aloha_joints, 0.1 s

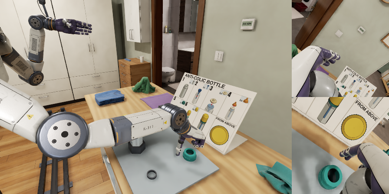R joints 43 22 -30 48 30 -47 8, 721 -307 63, 0 0 -100, 100 -1 0, 96, tips 15 -10 123, 23 104 125, 6 105 125, -10 41 66, -22 40 59. L joints 11 39 33 144 65 -76 90, 447 274 544, 53 -82 -22, -84 -54 0, 96, tips 15 12 123, 21 -106 124, 4 -106 125, -13 -107 122, -28 -104 102. Torso joints 850. Base. Camera 341 -683 525, 41 82 -40, 89 -46 -3
[0.192, 0.687, 0.577, 2.507, 1.126, -1.333, 1.576, 1.00, 0.015, 0.012, 0.123, 0.021, -0.106, 0.124, 0.004, -0.106, 0.125, -0.013, -0.107, 0.122, -0.028, -0.104, 0.102, 0.754, 0.382, -0.526, 0.846, 0.531, -0.826, 0.147, 1.00, 0.015, -0.010, 0.123, 0.023, 0.104, 0.125, 0.006, 0.105, 0.125, -0.010, 0.041, 0.066, -0.022, 0.040, 0.059, 0.850, 0.000, 0.000, 0.000]

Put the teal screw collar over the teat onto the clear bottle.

[0.192, 0.687, 0.577, 2.507, 1.126, -1.333, 1.575, 1.00, 0.015, 0.012, 0.123, 0.021, -0.106, 0.124, 0.004, -0.106, 0.125, -0.013, -0.107, 0.122, -0.028, -0.104, 0.102, 0.771, 0.365, -0.529, 0.796, 0.536, -0.801, 0.129, 0.77, 0.015, 0.004, 0.125, 0.023, 0.091, 0.126, 0.006, 0.093, 0.125, -0.010, 0.041, 0.066, -0.021, 0.040, 0.059, 0.850, 0.000, 0.000, 0.000]
